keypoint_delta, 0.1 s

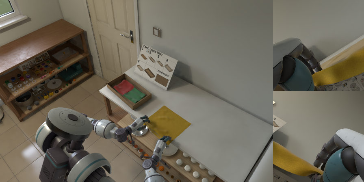R 146 1495 945, 56 46 69, 29 -89 36, 18, tips 21 38 153, 30 76 154, 6 76 155. L -8 1497 1111, 53 69 49, -50 73 -47, 31, tips 22 -33 152, 30 -84 154, 6 -85 154. Base. Camera 2293, -4 71 71, 100 6 0

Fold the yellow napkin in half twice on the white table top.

R501502501500496500498504497t500501500i500499500m500498499 L500502500502496502498503498t500501500i500503499m500501500 B500500500
